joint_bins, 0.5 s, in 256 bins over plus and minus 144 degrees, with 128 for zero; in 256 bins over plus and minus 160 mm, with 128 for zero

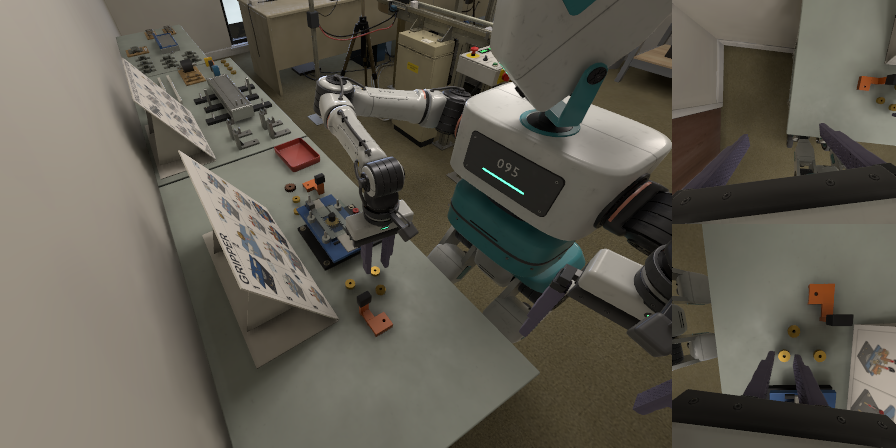R joints 104 27 -96 107 102 -88 0, 402 -75 40, 0 0 -100, 98 -18 0, 34. L joints 136 62 -100 112 -58 110 -113, 346 293 207, 0 0 -100, 23 -97 0, 128. Torso joints 265. Base. Camera 684 266 651, -32 -60 -73, -85 52 -5

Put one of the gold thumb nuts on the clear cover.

127 128 127 128 126 129 128 69 128 128 128 128 128 128 128 255 128 128 128 128
